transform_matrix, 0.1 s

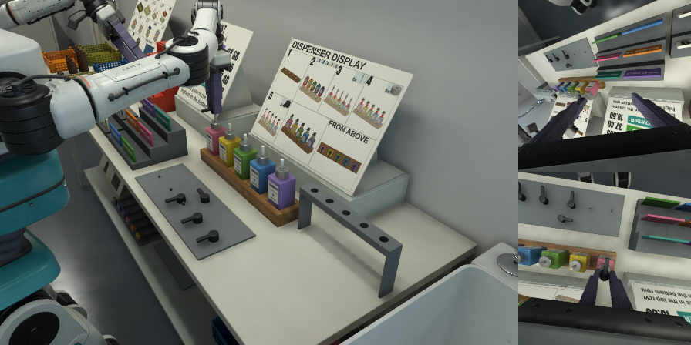R 597 -76 997, 0 0 -100, 29 96 0, 23. L 540 174 1090, 21 -60 -77, 41 77 -48, 128. Base. Camera -177 -895 1445, 66 55 -51, 64 -77 0
right matrix: -0.956 0.294 0.000 0.597 0.294 0.956 -0.001 -0.076 0.000 -0.001 -1.000 0.997; gripper: 0.023
left matrix: -0.885 0.414 0.212 0.540 0.218 0.773 -0.596 0.174 -0.411 -0.481 -0.774 1.090; gripper: 0.128
base: 0.000 0.000 0.000

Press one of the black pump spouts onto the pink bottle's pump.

right matrix: -0.956 0.294 0.000 0.597 0.294 0.956 0.000 -0.075 0.000 0.000 -1.000 0.993; gripper: 0.000
left matrix: -0.885 0.414 0.213 0.540 0.218 0.773 -0.596 0.174 -0.411 -0.481 -0.774 1.090
